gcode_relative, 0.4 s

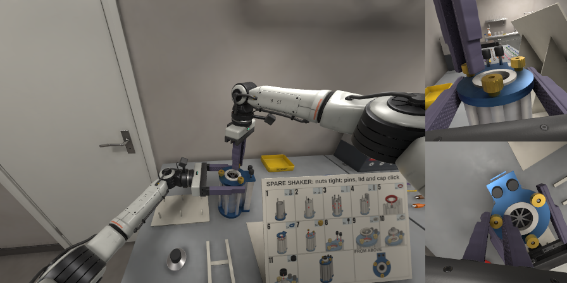R 591 -116 199, -1 0 -100, -78 62 0, 20. L 555 -115 164, -3 -100 0, -100 3 0, 100. Base. Camera 161 -4 538, 87 -4 -48, -4 -100 0

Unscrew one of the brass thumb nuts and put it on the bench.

T1 G91 G1 X0.0 Y-0.1 Z0.3 A0.1 B-0.4 C48.3 S10.4
T2 G91 G1 X0.0 Y0.0 Z0.0 A0.0 B0.0 C0.0 S90.5
